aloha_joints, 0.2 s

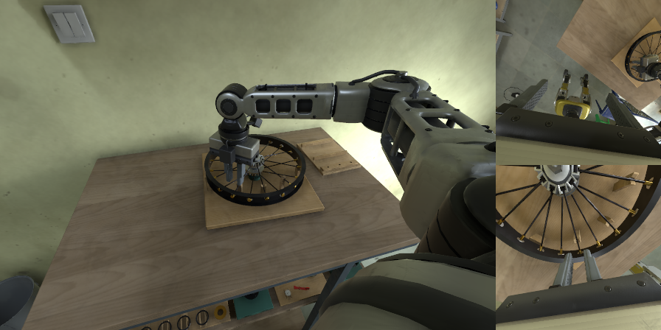R joints 83 58 -90 96 88 -84 102, 457 -297 118, -2 4 -100, -90 -44 0, 21. L joints 135 12 -91 63 -52 115 -120, 400 48 510, 0 0 -100, 0 -100 0, 110. Torso joints 483. Base. Head -39 39. Camera 106 -54 508, 60 -49 -63, -63 -77 0
[2.353, 0.201, -1.589, 1.106, -0.904, 2.008, -2.088, 1.00, 1.449, 1.018, -1.571, 1.673, 1.539, -1.463, 1.773, 0.19, 0.483, 0.000, 0.000, 0.000, -0.686, 0.681]

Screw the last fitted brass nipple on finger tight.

[2.353, 0.201, -1.589, 1.105, -0.905, 2.008, -2.090, 1.00, 1.429, 0.981, -1.587, 1.630, 1.534, -1.478, 1.778, 0.16, 0.483, 0.000, 0.000, 0.000, -0.684, 0.680]
